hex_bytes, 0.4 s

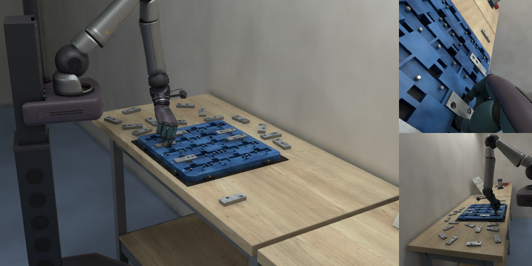R -123 783 1891, -21 97 -13, 51 0 -86, 11, tips 16 29 124, 15 67 125, 6 43 69, -10 40 63, -19 34 62. Base. Camera 810, 0 37 93, 100 0 0

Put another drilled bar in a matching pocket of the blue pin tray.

7EE8047B8800800800CF77D96298AA7B59FC8C380080080080080080080A7FF7F4800800800
